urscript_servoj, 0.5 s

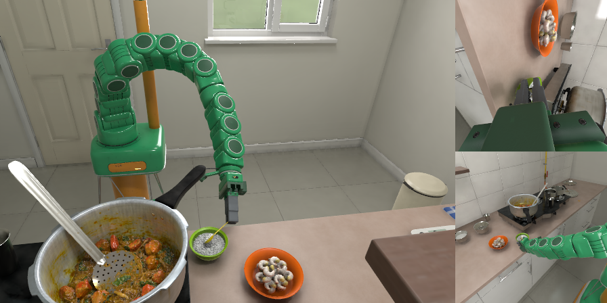R joints -23 12 -36 24 -25 7 10, 671 403 65, 86 -9 -50, 51 18 84, 10. Camera 1270 277 652, -84 15 -51, 16 99 2
servoj([-0.3943, 0.2021, -0.6270, 0.4138, -0.4420, 0.1162, 0.1697])
rq_move(229)

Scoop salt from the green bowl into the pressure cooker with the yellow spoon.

servoj([-0.3923, 0.2022, -0.6277, 0.4137, -0.4421, 0.1160, 0.1697])
rq_move(255)
